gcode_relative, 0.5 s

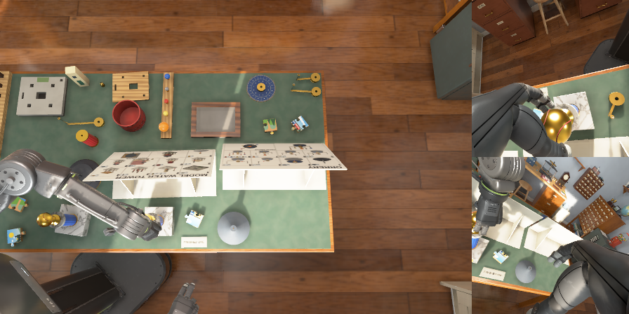R 400 -325 1197, 0 0 -100, 93 36 0, 72, tips 13 -4 105, 20 81 106, 6 82 105, -8 34 55, -18 33 50. L 438 -66 1024, 14 52 -85, 22 82 53, 57, tips 13 -5 105, 20 -74 105, 5 -74 105, -8 -34 55, -18 -33 49. Base. Camera 651 -281 2115, 14 14 -98, 70 -71 0

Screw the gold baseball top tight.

T1 G91 G1 X0.0 Y0.0 Z0.0 A0.0 B0.0 C0.0 S72.1
T2 G91 G1 X3.3 Y0.9 Z0.2 A0.2 B-0.3 C62.5 S56.8
T2 M100 (ring) 0.0 1.1 -0.1
